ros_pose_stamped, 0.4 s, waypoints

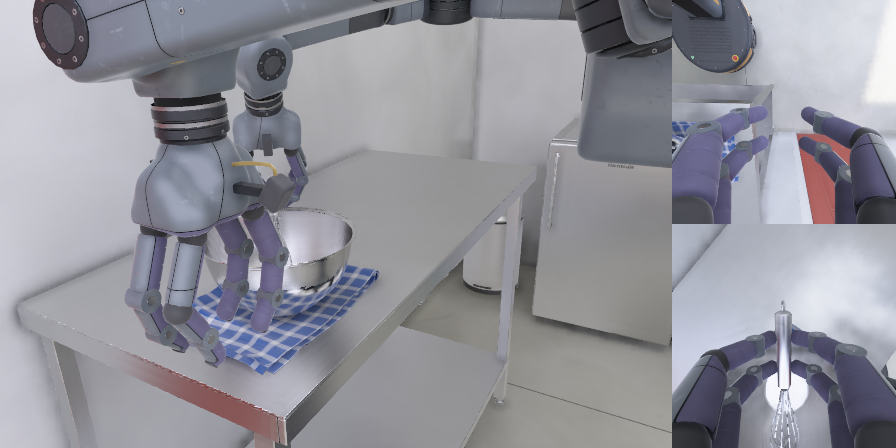R 615 135 165, 24 -32 -92, -79 -62 0, 15, tips 22 -17 175, 22 17 176, -22 17 176, -22 -17 176. L 350 550 190, 0 0 -100, 0 100 0, 42, tips 22 30 176, 22 -30 176, -22 -30 176, -22 30 176. Camera 16 858 453, 51 -78 -35, -85 -53 -4
right_pose: {position: {x: 0.6146, y: 0.1354, z: 0.1649}, orientation: {x: 0.880, y: -0.429, z: 0.181, w: 0.091}}
right_gripper: {position: 0.0149}
right_thumb: {thumb_x: 0.0219, thumb_y: -0.0169, thumb_z: 0.1754}
right_index: {index_x: 0.0221, index_y: 0.0172, index_z: 0.1757}
right_middle: {middle_x: -0.0221, middle_y: 0.0166, middle_z: 0.1755}
right_ring: {ring_x: -0.0221, ring_y: -0.0172, ring_z: 0.1755}
left_pose: {position: {x: 0.3496, y: 0.5495, z: 0.1903}, orientation: {x: -0.001, y: -1.000, z: 0.002, w: 0.002}}
left_gripper: {position: 0.0416}
left_thumb: {thumb_x: 0.0221, thumb_y: 0.0305, thumb_z: 0.1759}
left_index: {index_x: 0.0221, index_y: -0.0303, index_z: 0.1759}
left_middle: {middle_x: -0.0221, middle_y: -0.0300, middle_z: 0.1757}
left_ring: {ring_x: -0.0221, ring_y: 0.0302, ring_z: 0.1759}

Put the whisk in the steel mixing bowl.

right_pose: {position: {x: 0.6132, y: 0.1375, z: 0.1450}, orientation: {x: 0.881, y: -0.429, z: 0.181, w: 0.089}}
right_gripper: {position: 0.0001}
right_thumb: {thumb_x: 0.0219, thumb_y: -0.0068, thumb_z: 0.1710}
right_index: {index_x: 0.0221, index_y: 0.0022, index_z: 0.1695}
right_middle: {middle_x: -0.0221, middle_y: 0.0025, middle_z: 0.1699}
right_ring: {ring_x: -0.0221, ring_y: -0.0031, ring_z: 0.1700}
left_pose: {position: {x: 0.3493, y: 0.5498, z: 0.1902}, orientation: {x: -0.001, y: -1.000, z: 0.003, w: 0.002}}
left_gripper: {position: 0.0421}
left_thumb: {thumb_x: 0.0221, thumb_y: 0.0304, thumb_z: 0.1760}
left_index: {index_x: 0.0221, index_y: -0.0309, index_z: 0.1754}
left_middle: {middle_x: -0.0221, middle_y: -0.0304, middle_z: 0.1758}
left_ring: {ring_x: -0.0221, ring_y: 0.0306, ring_z: 0.1760}
